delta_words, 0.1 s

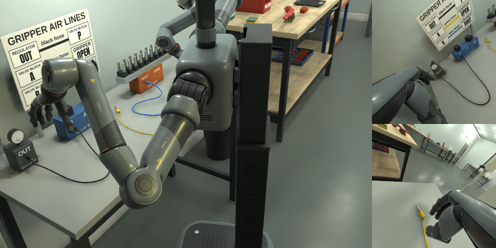R -35 739 1665, -1 100 9, 99 0 13, 26, tips 17 26 123, 25 68 125, 6 68 124, -13 40 67. L -414 549 911, 0 100 0, 81 0 -58, 96, tips 17 13 122, 29 -106 123, 6 -107 125, -18 -107 121. Base. Camera 1687, -3 53 85, 100 6 0

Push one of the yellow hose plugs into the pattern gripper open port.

R right 11 down 3 away 5 cw 15 close 1t500500500i500500500m500499500r500500500 L right 0 B500500500
